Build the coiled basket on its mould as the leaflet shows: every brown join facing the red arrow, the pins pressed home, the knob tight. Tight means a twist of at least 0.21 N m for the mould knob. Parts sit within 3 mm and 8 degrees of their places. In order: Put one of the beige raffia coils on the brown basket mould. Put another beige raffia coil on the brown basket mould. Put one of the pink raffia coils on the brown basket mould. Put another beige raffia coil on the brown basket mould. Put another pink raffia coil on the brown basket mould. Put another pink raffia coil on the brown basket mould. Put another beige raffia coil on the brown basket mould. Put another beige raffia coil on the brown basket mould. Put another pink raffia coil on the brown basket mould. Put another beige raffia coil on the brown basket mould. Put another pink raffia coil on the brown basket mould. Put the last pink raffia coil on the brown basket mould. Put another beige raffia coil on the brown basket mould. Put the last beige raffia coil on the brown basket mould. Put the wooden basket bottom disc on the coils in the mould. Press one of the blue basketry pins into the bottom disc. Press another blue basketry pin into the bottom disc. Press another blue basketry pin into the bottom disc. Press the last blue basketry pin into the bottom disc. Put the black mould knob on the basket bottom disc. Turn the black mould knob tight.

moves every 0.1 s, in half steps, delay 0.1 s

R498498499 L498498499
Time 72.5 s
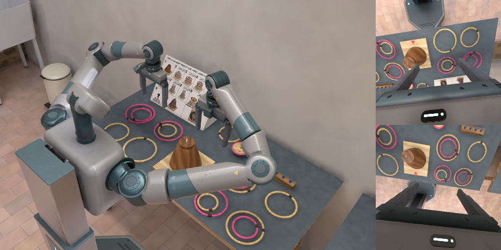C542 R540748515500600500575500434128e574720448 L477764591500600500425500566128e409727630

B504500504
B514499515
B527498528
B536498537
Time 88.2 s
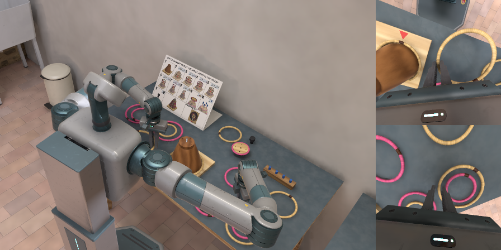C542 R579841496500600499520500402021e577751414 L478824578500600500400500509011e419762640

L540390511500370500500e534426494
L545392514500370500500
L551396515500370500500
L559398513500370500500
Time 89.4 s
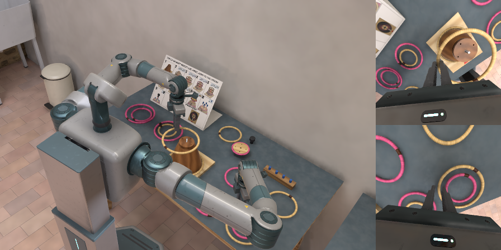C542 R579841496500600500520500402021e577752413 L505808586499600500535500406011e435746634

L509614502
L504610499
L501596498
L500580498
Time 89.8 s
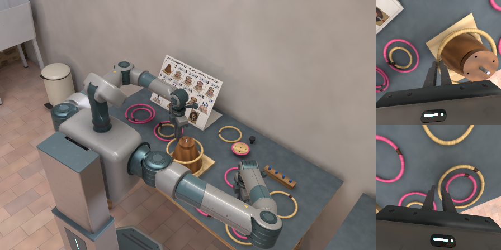C542 R579841496500600500520500402021e577752413 L506826586499600500542500409011e436758634

L498558500500500500500
L498538500
L498520500
hold
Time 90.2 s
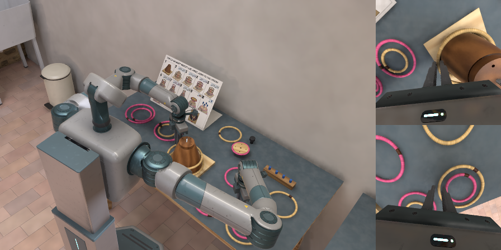C542 R579841496500600500520500402021e577752413 L506834587499600500542500409011e436762633

hold
hold
hold
L498498499500500500514
L498498499500500500505
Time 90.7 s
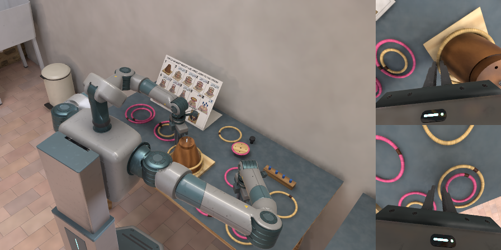C542 R579841496500600500520500402021e577752413 L506835587499600500542500409017e435763633

hold
L499500496500500498500
L500492498
L500480498
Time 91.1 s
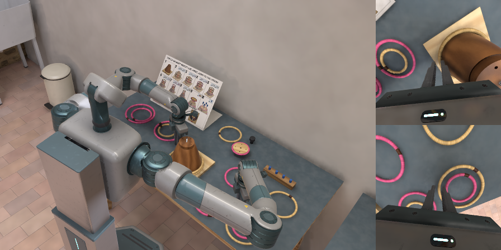C542 R579841496500600500520500402021e577752413 L507835586499600500542500409016e435763633

L501466496
L499458496
L490458511500500500505
L477464534
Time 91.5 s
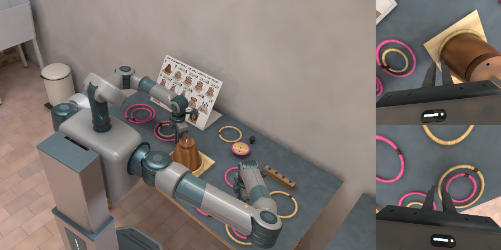C542 R579841496500600500520500402021e577752413 L507830586500600500542500409016e436760634

L461472567500502500500
L442482600500504500500
L428494630500510500500
L419506649500518500500
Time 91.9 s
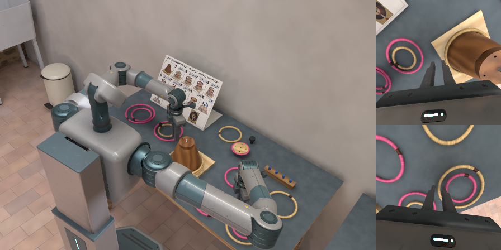C542 R579841496500600500520500402021e577752413 L501826597500600500541500409021e423757639

L414516656500526500500
L412520655500532500500
L411522653500536500500
L413524653500536500500
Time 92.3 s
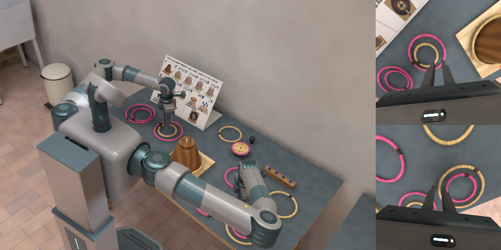C542 R579841496500600500520500402021e577752413 L489828619500600500530500405021e407758643

L411524653502536500500e405500508
L407520654502536500500
L405518652502536500500
L405518652502536500500
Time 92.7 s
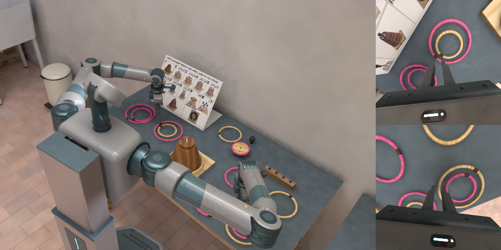C542 R579841496500600500520500402021e577752413 L475832644500600499510499401021e390759645

L407524654502532500500
L412526655502526500500
L419528643502518500500
L432526619
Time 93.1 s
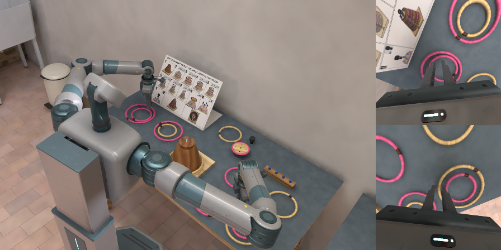C542 R579841496500600500520500402021e577752413 L459836671500600499491499400021e378760645

L449522586
L469518551
L483512525
hold
